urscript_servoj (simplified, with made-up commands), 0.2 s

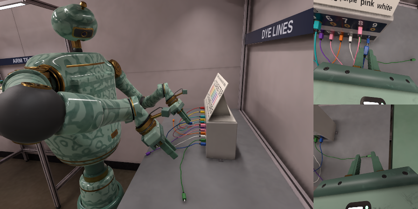R joints 93 46 -111 131 59 -78 108, 443 -138 206, 59 17 -79, 26 -97 -1, 30. L joints 23 34 -28 125 56 -108 69, 473 210 181, 61 -7 -79, -12 -99 0, 13. Torso joints 437. Base. Camera 531 -637 528, -25 93 -28, 97 23 -8
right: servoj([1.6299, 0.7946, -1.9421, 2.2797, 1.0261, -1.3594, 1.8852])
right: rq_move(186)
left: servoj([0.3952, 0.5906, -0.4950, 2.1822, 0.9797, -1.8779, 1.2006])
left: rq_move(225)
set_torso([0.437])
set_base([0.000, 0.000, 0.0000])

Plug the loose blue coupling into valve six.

right: servoj([1.6303, 0.7940, -1.9421, 2.2799, 1.0271, -1.3607, 1.8861])
left: servoj([0.3627, 0.6950, -0.3968, 2.1628, 1.0287, -1.8170, 1.1620])
left: rq_move(255)
